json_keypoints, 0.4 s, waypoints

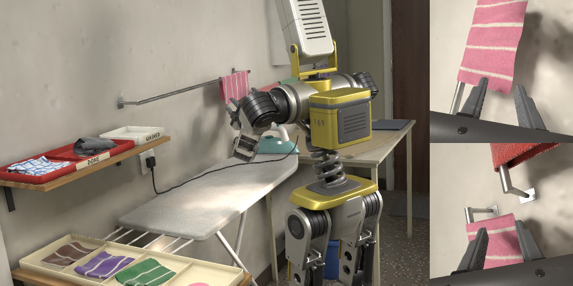R 763 -247 1168, 91 -3 41, 41 21 -89, 40. L 672 -63 1156, 88 -6 47, 47 24 -85, 39. Base. Camera -1164 1078 1513, 85 -48 -24, -51 -85 -10
{"right": {"points": [653.3, -243.6, 1118.3, 750.3, -253.5, 1194.4, 774.9, -241.0, 1140.9]}, "left": {"points": [566.3, -55.6, 1098.8, 685.7, -56.0, 1130.7, 657.6, -69.9, 1180.8]}, "base": [0.0, 0.0, 0.000]}

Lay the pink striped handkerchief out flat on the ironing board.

{"right": {"points": [677.2, -238.8, 1119.3, 774.9, -248.2, 1194.6, 799.0, -236.0, 1140.8]}, "left": {"points": [586.9, -52.8, 1103.6, 706.3, -53.5, 1135.6, 678.2, -67.8, 1185.5]}}
